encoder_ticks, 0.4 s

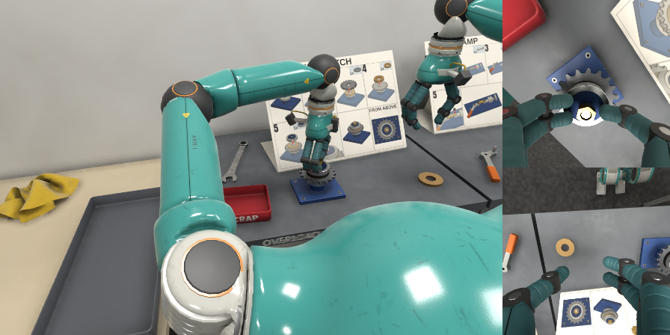R joints 138 89 -76 107 118 -107 -37, 439 -281 191, 0 0 -100, 0 100 0, 43, tips 0 -31 145, 12 30 146, -12 30 146. L joints 135 36 -82 86 -71 90 40, 486 -45 79, 0 0 -100, 78 -62 0, 29, tips 0 23 130, 12 -23 131, -12 -23 131. Torso joints 356. Base. Camera -152 200 515, 83 -10 -54, -16 -98 -7
3614,3066,1185,3271,3390,828,1626,43,0,-31,145,12,30,146,-12,30,146,3583,2462,1120,3026,1236,3072,2502,29,0,23,130,12,-23,131,-12,-23,131,356,0,0,2048

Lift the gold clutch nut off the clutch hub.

3611,3067,1184,3272,3389,831,1625,44,0,-31,145,12,30,146,-12,30,146,3544,2452,1174,3027,1197,3108,1941,29,0,23,130,12,-23,131,-12,-22,131,358,0,0,2048
